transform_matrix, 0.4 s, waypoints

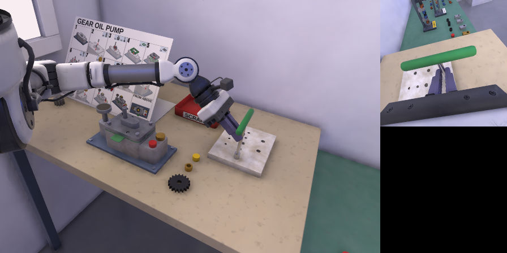R 694 -219 101, 1 -77 -63, -100 -1 -1, 9. Base. Camera 124 -335 517, 74 34 -58, 46 -88 7
matrix: -0.002 -1.000 0.012 0.694 -0.634 -0.008 -0.774 -0.219 0.774 -0.009 -0.634 0.101; gripper: 0.009
base: 0.000 0.000 0.000

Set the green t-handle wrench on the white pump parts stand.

matrix: 0.002 -1.000 0.007 0.697 -0.642 -0.006 -0.767 -0.217 0.767 -0.003 -0.642 0.099; gripper: 0.000
